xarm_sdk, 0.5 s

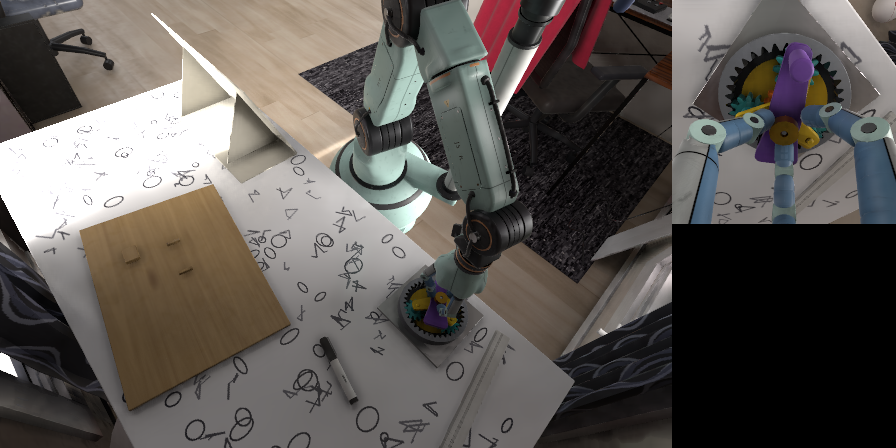R 262 312 79, 0 -1 -100, 5 100 -1, 27, tips 0 -18 147, 22 13 146, -18 10 147. Base. Camera 686 252 753, -54 -26 -80, -54 84 9
arm.set_servo_cartesian([261.7, 311.8, 79.1, -179.4, -0.1, 177.1])
arm.set_gripper_position(161)
arm.move_thumb(0.0, -18.2, 147.0)
arm.move_index(22.3, 12.5, 146.1)
arm.move_middle(-17.8, 10.4, 146.6)
base.move(0.0, 0.0, 0.0)

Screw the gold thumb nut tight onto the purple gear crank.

arm.set_servo_cartesian([262.0, 312.0, 78.7, -179.4, -0.1, 177.1])
arm.set_gripper_position(56)
arm.move_thumb(0.0, -8.6, 143.0)
arm.move_index(11.2, 6.7, 142.0)
arm.move_middle(-6.8, 3.9, 141.1)
base.move(-0.1, 0.0, 0.0)
